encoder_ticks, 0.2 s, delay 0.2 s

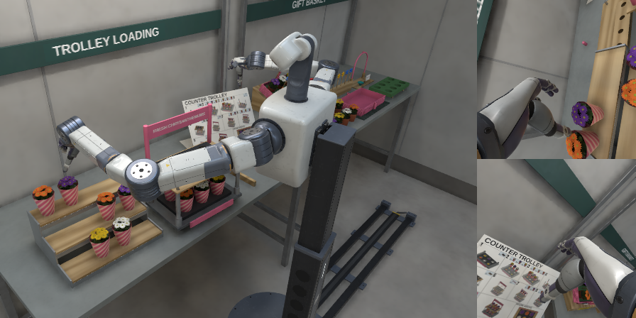R joints 88 82 -82 114 -145 69 -109, 579 -480 425, 37 -21 -91, 78 -45 43, 96, tips 15 -12 123, 21 106 124, 4 106 125, -13 107 122, -28 104 102. L joints 72 54 -59 65 88 -58 -56, 709 425 331, 32 24 -92, -61 79 -1, 81, tips 15 1 125, 24 -95 125, 6 -95 125, -10 -40 66, -22 -39 59. Torso joints 873. Base. Camera -404 1156 1132, 42 -74 -53, -85 -52 6
3053,2977,1114,3347,400,2833,807,96,15,-12,123,21,106,124,4,106,125,-13,107,122,-28,104,102,2863,2662,1378,2791,3046,1384,1408,81,15,1,125,24,-95,125,6,-95,125,-10,-40,66,-22,-39,59,873,0,0,2048

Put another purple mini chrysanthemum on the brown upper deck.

3053,2978,1114,3347,400,2833,807,96,15,-12,123,21,106,124,4,106,125,-13,107,122,-28,104,102,2827,2650,1362,2734,3082,1439,1315,81,15,1,125,24,-95,125,6,-95,125,-10,-40,66,-21,-39,59,873,0,0,2048
